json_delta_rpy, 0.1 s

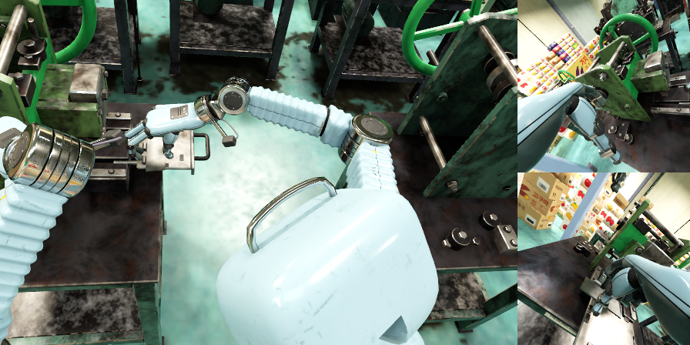R 623 -222 133, 5 6 -100, 69 72 8, 51, tips 16 53 128, 25 122 127, 7 120 127, -9 64 58, -22 63 51. L 610 50 340, 0 0 -100, -100 0 0, 108, tips 16 -23 126, 25 -155 127, 7 -155 127, -11 -156 122, -28 -156 103. Camera 141 185 919, 27 -54 -79, -77 -62 16

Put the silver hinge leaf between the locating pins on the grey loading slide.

{"right": {"position": {"x": 5.9, "y": -8.6, "z": -2.4}, "rotation": {"roll": -0.3, "pitch": 0.5, "yaw": -0.1}, "grip": 0.33}}
